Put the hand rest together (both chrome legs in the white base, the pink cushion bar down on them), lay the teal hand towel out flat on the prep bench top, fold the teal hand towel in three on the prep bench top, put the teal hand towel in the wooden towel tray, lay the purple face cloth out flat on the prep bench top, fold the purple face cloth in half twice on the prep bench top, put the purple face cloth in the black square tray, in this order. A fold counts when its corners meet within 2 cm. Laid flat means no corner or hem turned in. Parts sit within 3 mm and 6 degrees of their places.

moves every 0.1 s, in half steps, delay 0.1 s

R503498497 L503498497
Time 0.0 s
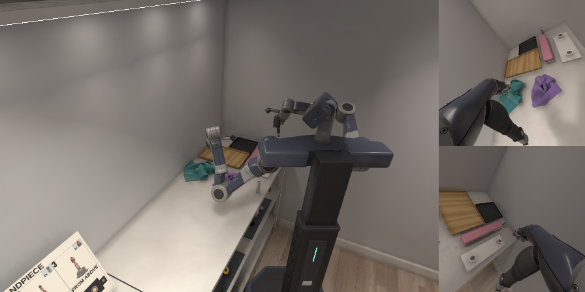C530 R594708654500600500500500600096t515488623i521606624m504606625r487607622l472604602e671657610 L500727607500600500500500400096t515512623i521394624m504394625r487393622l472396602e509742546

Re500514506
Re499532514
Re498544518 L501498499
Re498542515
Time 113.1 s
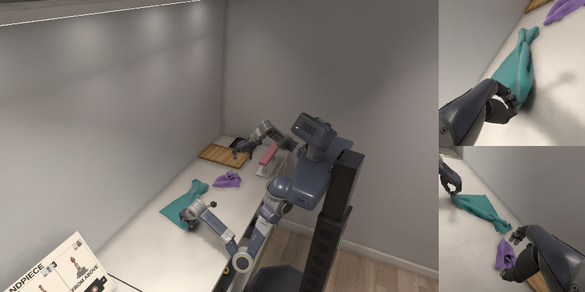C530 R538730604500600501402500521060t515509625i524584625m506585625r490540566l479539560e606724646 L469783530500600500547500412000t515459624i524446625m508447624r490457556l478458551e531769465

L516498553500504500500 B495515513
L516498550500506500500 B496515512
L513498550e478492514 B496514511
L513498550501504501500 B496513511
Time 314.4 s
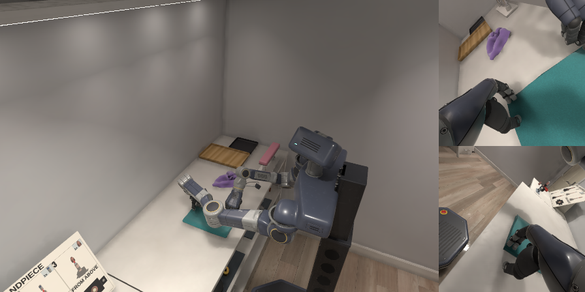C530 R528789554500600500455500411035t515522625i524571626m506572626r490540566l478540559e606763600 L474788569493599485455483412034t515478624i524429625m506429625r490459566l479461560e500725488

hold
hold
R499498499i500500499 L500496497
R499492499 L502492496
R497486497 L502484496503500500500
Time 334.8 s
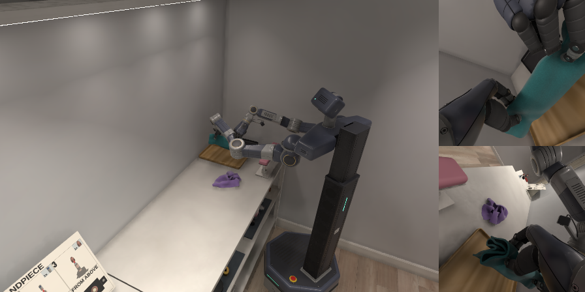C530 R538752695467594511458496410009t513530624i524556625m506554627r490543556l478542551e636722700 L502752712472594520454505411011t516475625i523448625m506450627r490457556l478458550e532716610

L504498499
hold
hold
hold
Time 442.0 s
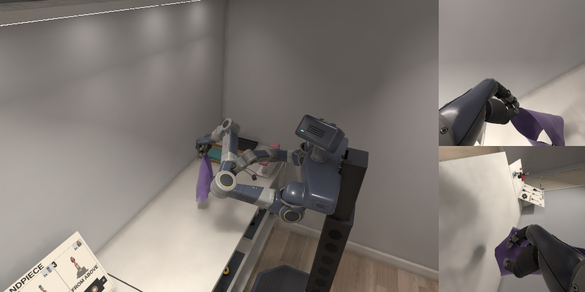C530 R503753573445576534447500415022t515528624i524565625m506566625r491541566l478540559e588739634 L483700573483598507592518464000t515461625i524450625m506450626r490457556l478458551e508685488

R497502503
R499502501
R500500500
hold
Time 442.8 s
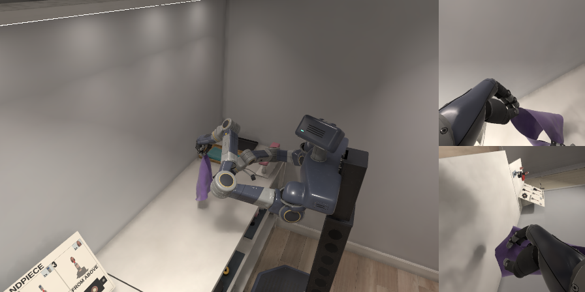C530 R502753573445576534447500415022t515528624i524565625m506566625r491541566l478540559e588740634 L483700573483598507592518464000t515461625i524450625m506450626r490457556l478458551e508685488

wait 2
Rt500504500i500496500m500496500
hold
Ri500496500m500496500
Rt500503500i500496500m500496500
Rt500503500i500496500m500496500
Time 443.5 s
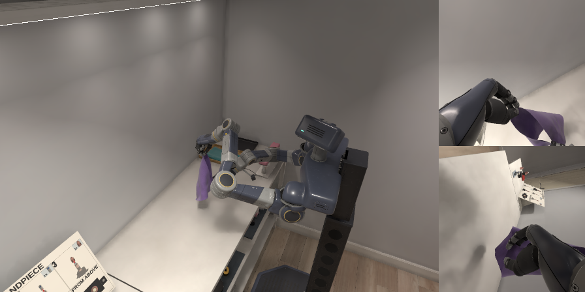C530 R502753573445576534447500415015t515531624i524561625m506562625r491541566l478540559e588740634 L483700573483598507592518464000t515461625i524450625m506450626r490457556l478458551e508685488

Ri500495500m500496500
Rt500503500i500495500m500495500
Rt500503500i500495500m500495500
Rt500503500i500495500m500495500
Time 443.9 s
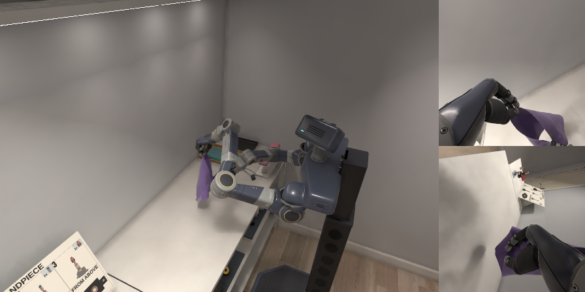C530 R502753573445576534447500415007t515534624i524556625m506557625r491541566l478540559e588740634 L483700573483598507592518464000t515461625i524450625m506450626r490457556l478458551e508685488

Rt500503500i500495500m500495500
Rt500503500i500495499m500495500
Rt500504500i499495499m500495500
Rm500496500
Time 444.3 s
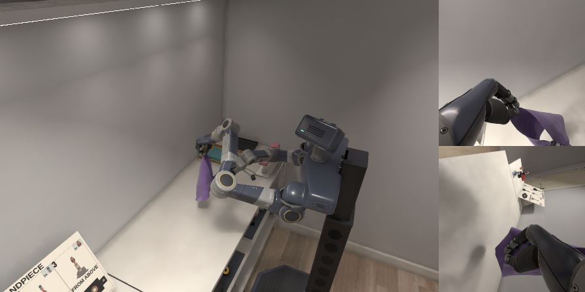C530 R502753573445576534447500415000t515538624i524550625m506551625r491541566l478540559e588740634 L483700573483598507592518464000t515461625i524450625m506450626r490457556l478458551e508685488

Rt500505500
Rt500506500
hold
Rt500508499
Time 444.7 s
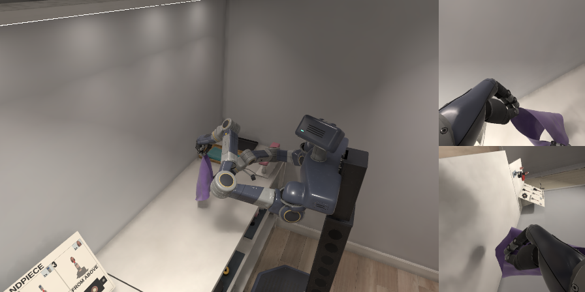C530 R502753573445576534447500415000t515539625i524548625m507549626r491541566l478540559e588740634 L483700573483598507592518464000t515461625i524450625m506450626r490457556l478458551e508685488

Rt500506498m499496498
Rt501510496i499496498m499494496r500500499l500500499
Rt501514495i498493498m499491496r499500497l501500497
Rt501514495m499492496
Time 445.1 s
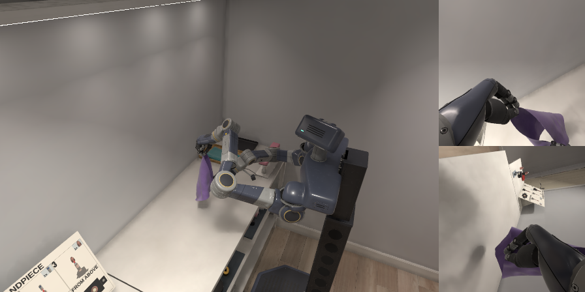C530 R502753573445576534447500415000t515540625i524549625m506549626r491541565l478540559e588740634 L483700573483598507592518464000t515461625i524450625m506450626r490457556l478458551e508685488

Rr500500497
Rr500500497l500500498
Rl500500498
Rr500500497l500501498
Rr500501497l500501498
Rl500501498
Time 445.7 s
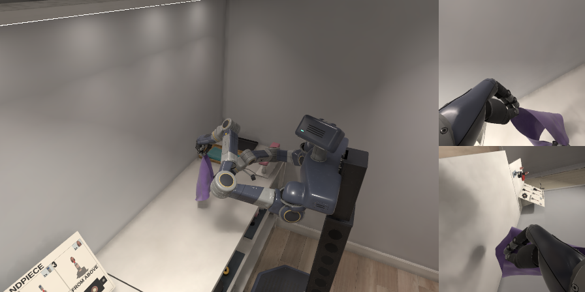C530 R502753573445576534447500415000t515541625i524548625m506548626r490540560l479540554e588740634 L483700573483598507592518464000t515461625i524450625m506450626r490457556l478458551e508685488

Rr500501498l500501498
Rr500501498l500501498
hold
Rr500501499
R504498499r499501499 L503500500500502500500
R510494502499500499500 L503500506499506501500
R512490505497500497500 L504500510497510500500
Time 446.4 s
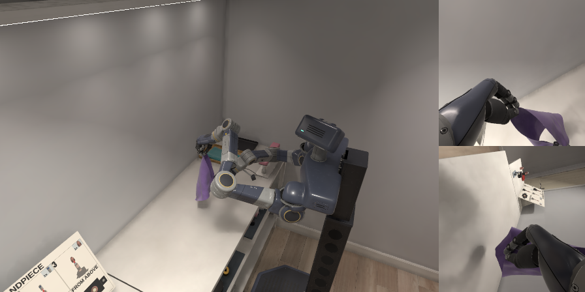C530 R502753573445576534447500415000t515541625i524548625m506548626r490543556l478542551e589740634 L483700573483598507591518463000t515461625i524450625m506450626r490457556l478458551e508685488

R514488504497498497500 L504500513497512500500
R515488502499498496500 L501500513499514501500
R517488504499500496500 L501500513499514501500
R518486505499500496500 L502498514499514501500
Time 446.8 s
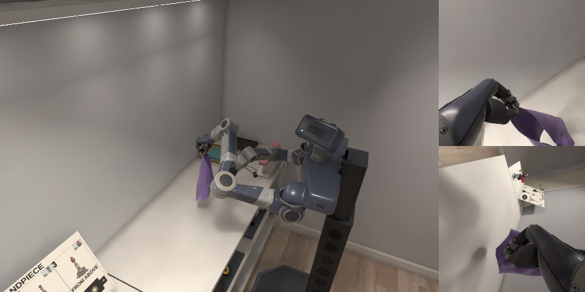C530 R505751575447578533448500415000t515541625i524548625m506548626r489543556l478542551e590738635 L483701576483598506587518454000t515461625i524450625m506450626r490457556l478458551e508686489

R518486505499498496500 L503498516499516501500
R519486507496498496500e509488510 L503500516499518501500
R521484508496500496500 L503502516499520501500
R521482508497500494500 L503502516497520500500
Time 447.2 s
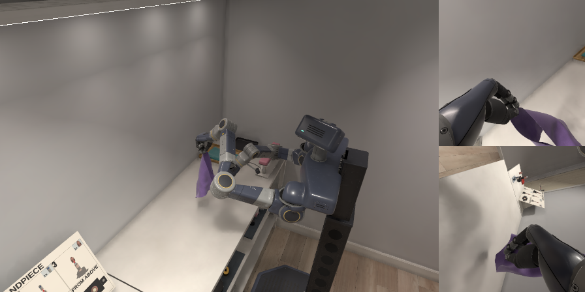C530 R509748576449581530448500414000t515541625i524548625m506548626r489543556l478542551e591737637 L483701580483598507580517443000t515461625i524450625m506450626r490457556l478458551e507687490

R522482507497498494500 L503500516497520500500e500502506
R522482507497498494500 L503500519499520501500
R522480507497498494500 L503502519499520501500
R522480507497500494500 L503502519499522501500
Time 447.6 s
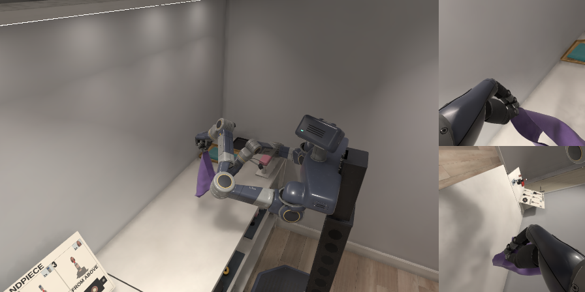C530 R514744578453584528449500414000t515541625i524548625m506548626r489543556l478542551e593734639 L484701585484598507570516431000t515461625i524450625m506450626r490457556l478458551e507688491

R521480505497500494500 L503502519497522503500
R521478505497498494500 L505502520496522501500
R522480507497498494500 L503502521497522500500
R524480508496498493500 L502502520499524501500
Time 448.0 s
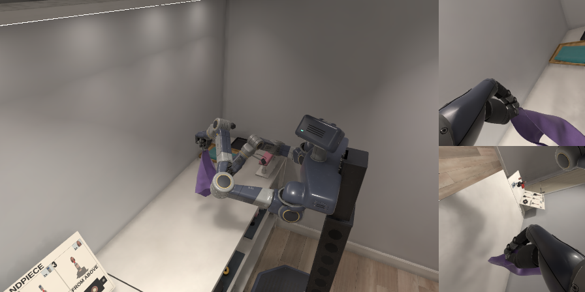C530 R519740579456586526450500413000t515541625i524548625m506548626r489543556l478542551e595732641 L484702589485599507557515419000t515461625i524450625m506450626r490457556l478458551e507691494

R522482510496498493500 L503506519497524503500
R521484508497498494500 L505508520496522501500
R521486508497500494500 L506510522497524500500
R522486510496500493500 L505512520499524501500
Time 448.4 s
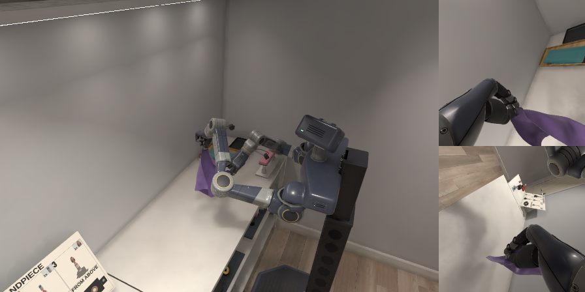C530 R523737581460589523451501413000t515541625i524548625m506548626r489543556l478542551e597730642 L485704594485599507542513410000t515461625i524450625m506450626r490457556l478458551e507693498

R519486509496498493500 L505512520497524503500
R518486508497498494500 L506512519496524501500e505504520
R519486507497498494500 L506512519497524500500
R519484507496498493500 L508510517499524501500
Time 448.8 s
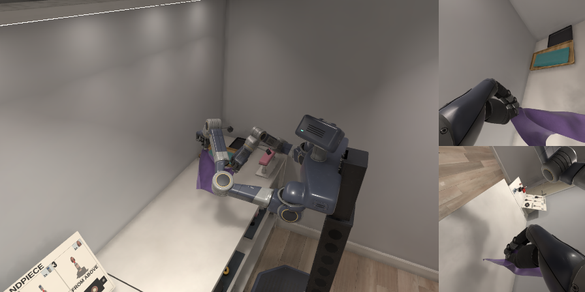C530 R528734584464591520452500412000t515541625i524548625m506548626r489543556l478542551e599729643 L485707599486599507524510403000t515461625i524450625m506450626r490457556l478458551e508695502

R519482509496500493500 L508512517497522503500
R518482508497500494500 L509512519496522501500
R518484508497498494500e508488506 L509514519497522500500
R517484509497498494500 L508514517499522501500
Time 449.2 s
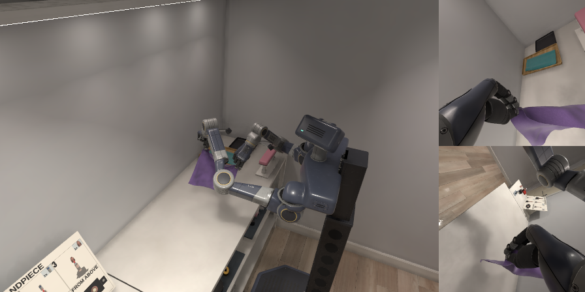C530 R532730586468593517453500412000t515541625i524548625m506548626r489543556l478542551e600727645 L487710604486599507506508401000t515461625i524450625m506450626r490457556l478458551e509697507

R515486511497498494500 L509514516497522503500
R514486509497498494500 L511514515496522501500
R512484508497500494500 L511512515497520500500
R512484508497500494500 L511512515499520501500
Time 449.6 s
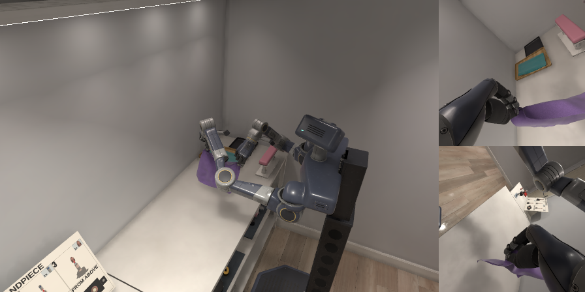C530 R535727588472595515454500411000t515541625i524548625m506548626r489543556l478542551e602725646 L488713608487599507490505401000t515461625i524450625m506450626r490457556l478458551e511698513

R511484509497498494500 L511514512499520501500
R512484508497498494500 L509512510497518500500
R512486508496500496500 L509510510497518500500
R511488506497500497500 L512508511499516501500
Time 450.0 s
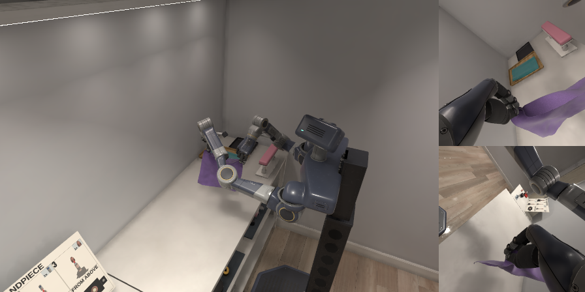C530 R538724590476596512455500411000t515541625i524548625m506548626r489543556l478542551e602723646 L490716611488599507475503403000t515461625i524450625m506450626r490457556l478458551e514698518

R510490505499498496500 L512510511499516501500
R508490503499498496500 L510510508499516501500
R507490505499500496500 L508508506499514501500
R507488505499500496500 L507506505499512501500
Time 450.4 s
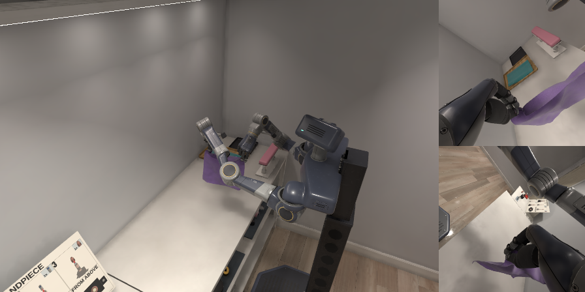C530 R540722592479597510456500410000t515541625i524548625m506548626r489543556l478542551e603723647 L492719614487599507463502407000t515461625i524450625m506450626r490457556l478458551e517697524

R506490503 L508506503499512501500
R506494500499500499500 L507506502499508501500
hold
R500498497
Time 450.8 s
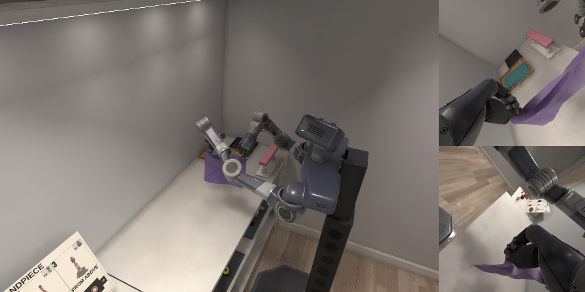C530 R541720593481598509456500410000t515541625i524548625m506548626r489543556l478542551e603722647 L493720616487599506456500410000t515461625i524450625m506450626r490457556l478458551e521696528

L500498494500500500500
hold
hold
hold
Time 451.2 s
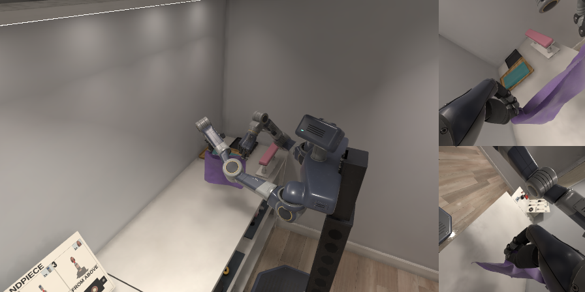C530 R540720593481598509456500410000t515541625i524548625m506548626r489543556l478542551e603722647 L493720616487599506456500410000t515461625i524450625m506450626r490457556l478458551e521696528

hold
R502498496 L505498493
hold
hold
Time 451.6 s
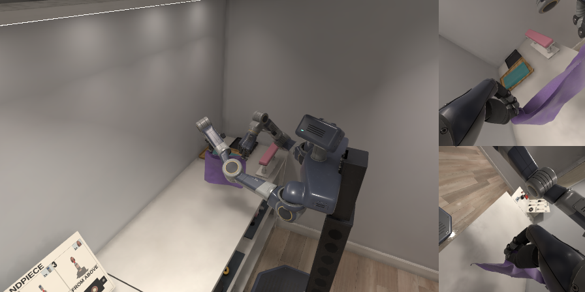C530 R541720593481598509456500410000t515541625i524548625m506548626r489543556l478542551e603721647 L494720616487599506456500410000t515461625i524450625m506450626r490457556l478458551e521696528

hold
L502500496
hold
hold
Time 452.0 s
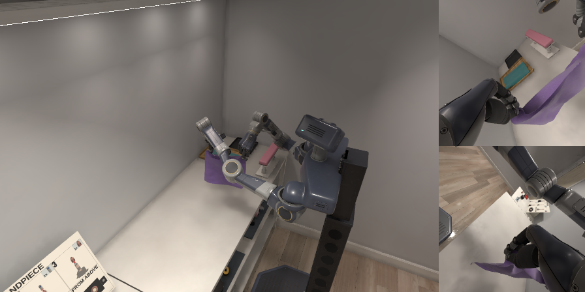C530 R541720593481598509456500410000t515541625i524548625m506548626r489543556l478542551e603721647 L493720615487599506456500410000t515461625i524450625m506450626r490457556l478458551e520696528

hold
hold
R502502496 L503502494
R505508493 L503508494
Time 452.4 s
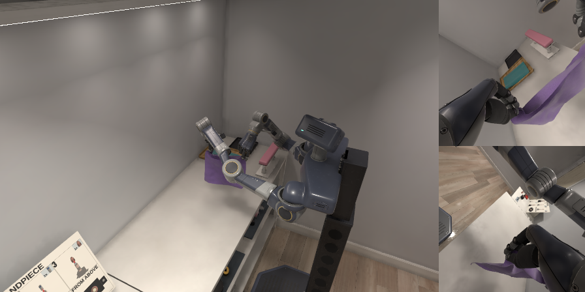C530 R540720593481598509456500410000t515541625i524548625m506548626r489543556l478542551e603721647 L493720615487599506456500410000t515461625i524450625m506450626r490457556l478458551e520696528

R508518490 L503518492
R509526489e511516501 L505526490
R512532486 L505532490e485524484
R515536484 L505536490
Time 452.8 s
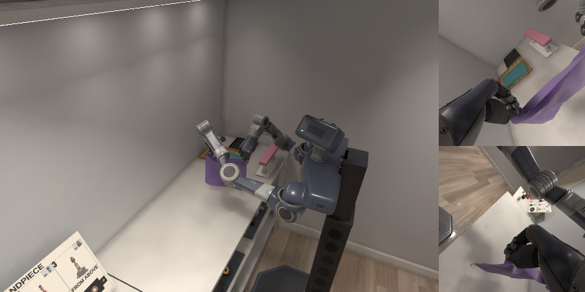C530 R542725592481598509456500410000t515541625i524548625m506548626r489543556l478542551e605724647 L494725614487599506456500410000t515461625i524450625m506450626r490457556l478458551e518700525

R514536479 L502536487
R511536476 L498538483
R503534473501500499500 L496536477503502500500
R499530469503500497500 L492532470504502499500
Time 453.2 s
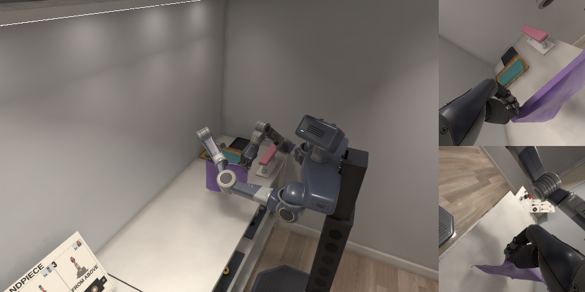C530 R544734587481598509456500410000t515541625i524548625m506549626r489543556l478542551e607731646 L494734612487599506456500410000t516461625i524449625m506450626r490457556l478458551e514707520

R492528464504500499500 L486526467504500499500
R489526461504500499500 L485522465504500499500
R486522461 L483520464506500500500
R485518460504500499500e471492491 L479520462506500500500
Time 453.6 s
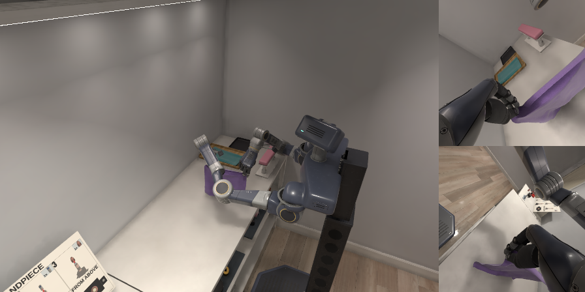C530 R542740580483598512456503410000t515542625i524548625m506549626r489543556l478542551e603732644 L491740605488599510456504410000t516461625i524449625m506451626r490457556l478458551e510714512

R484518458504500499500 L479520459506502500500
R482516459504502499500 L482520459506502500500
R484518461504502499500 L484520461504500499500
R485518462504500499500 L484518461504500499500e493520463
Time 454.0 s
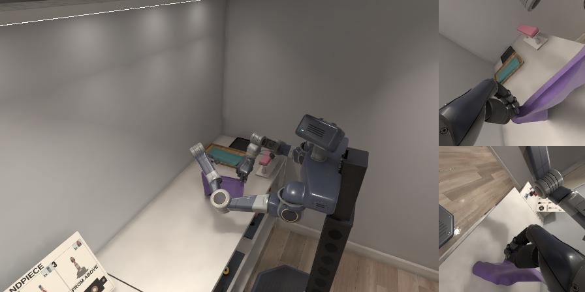C530 R538744572484598515455506411000t515542625i524548625m506549626r489543556l478542551e596731642 L487744597488598514455507411000t516461625i524449626m506451626r490457556l478458551e508720503

R485518462504500499500 L484518461506502500500
R485518462504502499500 L482520462506502500500
R483520464e468492483 L483522464506500500500
R485520465503500497500 L485524465507500499500
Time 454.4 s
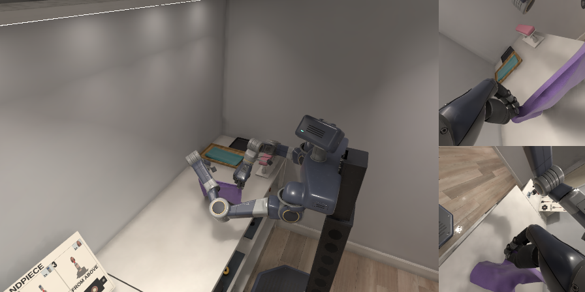C530 R534749564486597518454510412000t515542625i524548625m506549626r489543556l478542551e588730638 L483749589489598518454511412000t516461625i524449626m506451626r490457556l478458551e507726495

R483520467504500499500 L485524465
R483524467504502499500 L486524464504502499500
R486526467504502499500 L486524464506502500500
R488526465504502499500 L485524465506502500500e506518473
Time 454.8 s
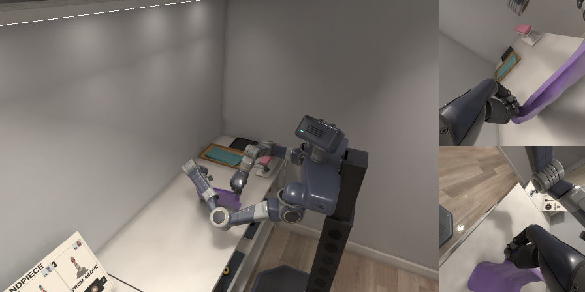C530 R530754557488597522454514412000t515542625i524548625m506549626r489543556l478542551e581729634 L480755582490597522454515413000t516461625i524449626m506451626r490457556l478458551e507732488

R488526465 L483524467504502499500
R486524467503500500500 L483522467504500499500
R486526467504500499500 L486524467506500500500
R486526464504502499500 L487526468506502500500
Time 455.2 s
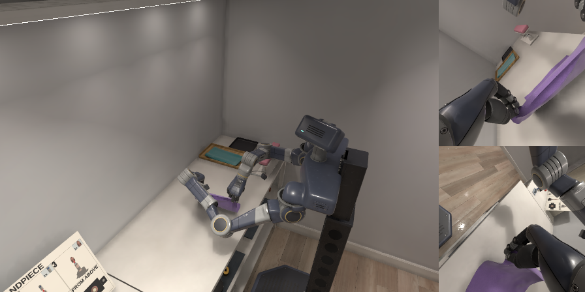C530 R526760550489596524454517413000t515542625i524548625m506549626r489543556l478542551e575729628 L476760575491596526454519413000t516461625i524449626m506451626r490457556l478458551e509737482

R488526465504502499500 L487526468504502499500
R489524467503500497500 L488526465504500499500
R489526467503500497500 L487526468506500500500
R489530467503500500500e480500472 L487528471506502500500
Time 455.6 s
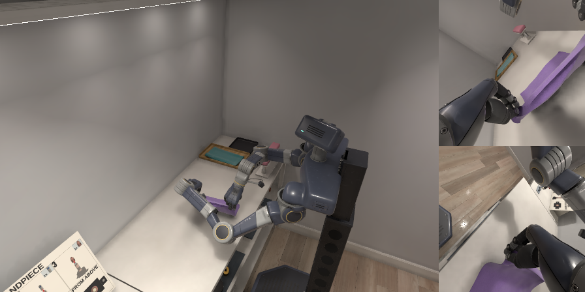C530 R523766543491596528453520414000t515542625i524548625m506549626r489543556l478542551e569730621 L473766567491595530453523415000t516461625i524449626m506451626r490457556l478458551e511742477

R489530470503500500500 L484530471
R489528473504502499500 L485530468503502500500
R490528471 L486528470506500500500
R492528467501500499500 L487528471506500500500e506508489
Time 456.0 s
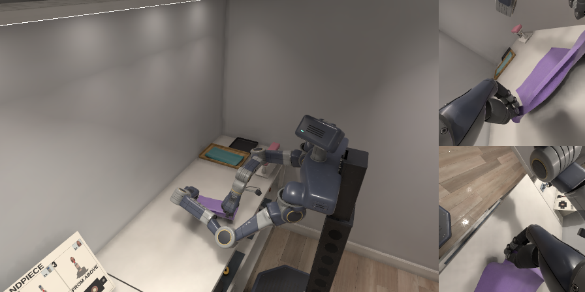C530 R520773536492595531453524415000t515542625i524548625m506549626r489543556l478542551e564731614 L469773560492594534452526416000t516461625i524449626m506451626r490457556l478458551e514745474

R490526468504500499500 L487526471506502500500
R487524468504500499500 L487524468
R487522468501502499500 L487524468504500499500
R486520467501502499500 L487526468506500500500
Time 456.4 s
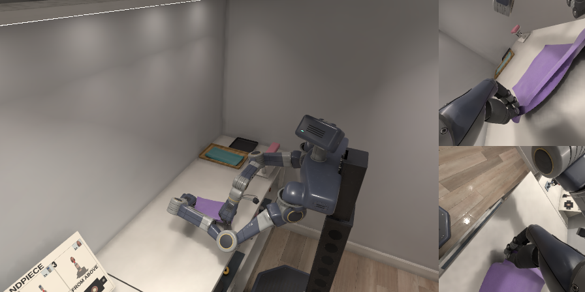C530 R517779529494594533453527416000t515542625i524548625m506549626r489543556l478542551e561732607 L466779554493593537452529418000t516461625i524449626m506451626r490457556l478458551e515748472

R485520468503500500500 L485524468
R486520467503500500500 L485520468503502500500
R486520464501500499500 L485518465503502500500
R485520462501500499500 L483514464503500500500
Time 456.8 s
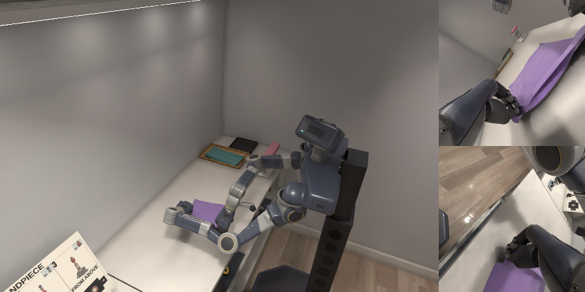C530 R513784522495593536453529417000t515542625i524548625m506549626r489543556l478542551e557733598 L462784546493591541451532419000t516461625i524449626m506451626r490457556l478458551e516749470

R485516462e487494455 L483510464
R485512460 L485508465
R488508463 L487506468
R489504470 L490504471
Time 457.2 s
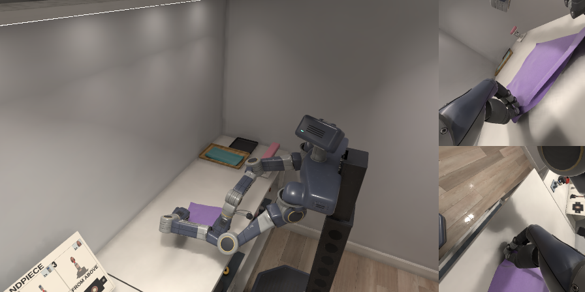C530 R509788513496593537453530417000t515542625i524548625m506549626r489543556l478542551e555732588 L458787538494591542451533419000t516461625i524449626m506451626r490457556l478458551e516748469

R494502478 L493504480
R499500487 L496502490
L499498499
R501498499
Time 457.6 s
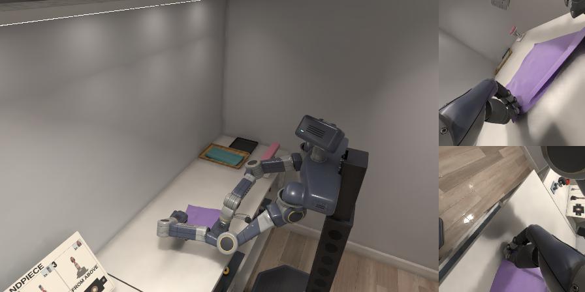C530 R507789509495593536453530417000t515542625i524548625m506549626r489543556l478542551e554732583 L456788534494591541451533419000t516461625i524449626m506451626r490457556l478458551e515747469

hold
hold
R504498496t501512496
R502498493t501506498i499500500m500499498r500500502l500499501
R500498492t500494499i500510501m501510499r500499504l501498505
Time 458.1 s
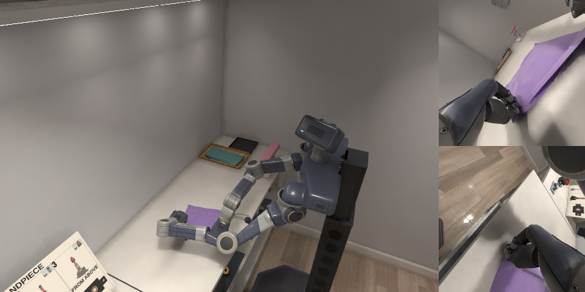C530 R507789509495593536453530417000t515542625i524548625m506549626r489543556l478542551e554732582 L456788534494591541451533419000t516461625i524449626m506451626r490457556l478458551e515746469

R502498490t500485500i500516501m500518500r501498508
R502496490t499483500i500517500m500517499l501499506
R500494492i499515499m500513499r500499505l500499504
R501492489t500496500i499510499m500507498 L504498502501502501500
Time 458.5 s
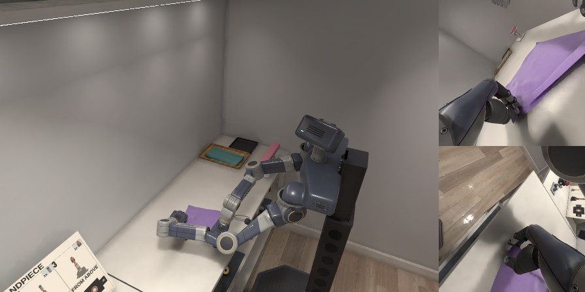C530 R506789507495593536453530417018t515530625i524562626m506565626r490541563l479540556e554732580 L456788534493591541451533419000t516461625i524449626m506451626r490457556l478458551e515746469

R499488487i500502500m500501500r500500502l500500502
R502480487i500498500m500498500 L503498500500500500500
R505474488m500497501
R507468493i500498500
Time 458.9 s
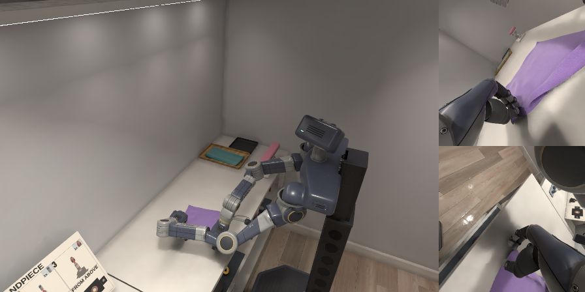C530 R506787504495593536453530417028t515526624i524569625m506569625r490540566l479539560e553730578 L456788534493591542451533420000t516461625i524449626m506451626r490457556l478458551e515746469

R507462505m500499500
R502458517e494476514
R500462521
R501476516
